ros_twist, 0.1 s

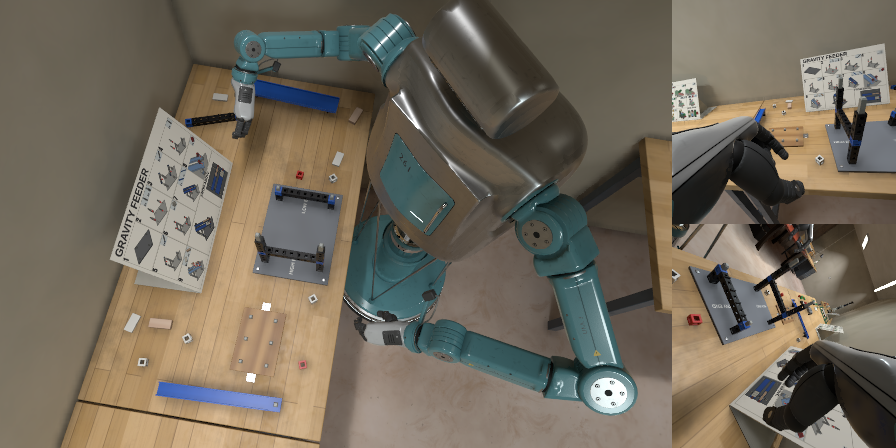R 328 -471 191, 31 -17 -94, 51 86 1, 41, tips 15 18 124, 21 75 125, 4 75 125. L 343 169 205, -13 -47 -87, -96 30 -1, 22, tips 15 -21 124, 16 -73 125, 6 -43 74. Base. Camera 553 238 1282, -24 -27 -93, -82 57 5

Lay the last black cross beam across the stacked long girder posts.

right_twist: {linear: {x: -0.001, y: -0.184, z: -0.004}, angular: {x: -0.09, y: -0.14, z: 0.12}}
right_gripper: {position: 0.041}
right_thumb: {thumb_x: 0.000, thumb_y: 0.000, thumb_z: 0.000}
right_index: {index_x: 0.000, index_y: 0.000, index_z: 0.000}
right_middle: {middle_x: 0.000, middle_y: 0.000, middle_z: 0.000}
left_twist: {linear: {x: 0.000, y: 0.000, z: 0.000}, angular: {x: 0.00, y: 0.00, z: 0.00}}
left_gripper: {position: 0.022}
left_thumb: {thumb_x: 0.000, thumb_y: 0.000, thumb_z: 0.000}
left_index: {index_x: 0.000, index_y: 0.000, index_z: 0.000}
left_middle: {middle_x: 0.000, middle_y: 0.000, middle_z: 0.000}
cmd_vel: {linear: {x: 0.000, y: 0.000}, angular: {z: 0.00}}
